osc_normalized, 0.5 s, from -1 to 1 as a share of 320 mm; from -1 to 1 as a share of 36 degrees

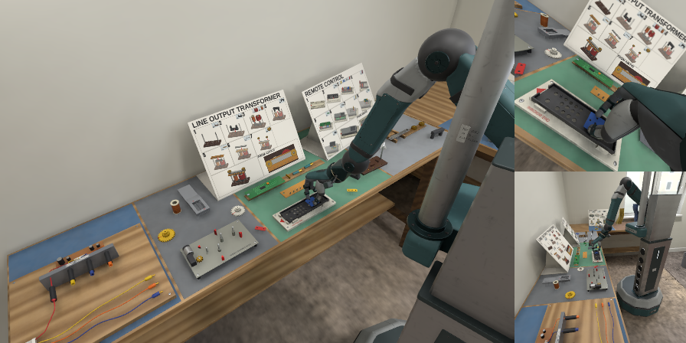R 43 540 39, -18 5 -98, 25 97 0, 9, tips 15 30 124, 16 64 125, 7 44 66. Base. Camera -645 115 785, 56 55 -61, 66 -75 -6

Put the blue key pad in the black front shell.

[0.000, 0.001, -0.010, 0.000, 0.000, 0.000, 1.00, 0.000, 0.000, 0.000, 0.000, 0.000, 0.000, 0.000, 0.000, 0.000, 0.000, 0.000, 0.000]
